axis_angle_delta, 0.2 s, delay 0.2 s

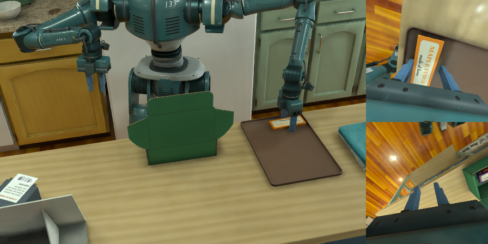R 329 -190 1042, 10 0 -100, 0 100 0, 35. L 234 512 876, 0 0 -100, 92 40 0, 65. Base. Camera 1703 409 1938, -79 -16 -59, -17 98 -4

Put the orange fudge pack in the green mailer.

right position: 0.0 0.0 0.0
left position: -0.1 0.0 -0.1; gripper: 5.9
base: 0.0 0.0 0.0
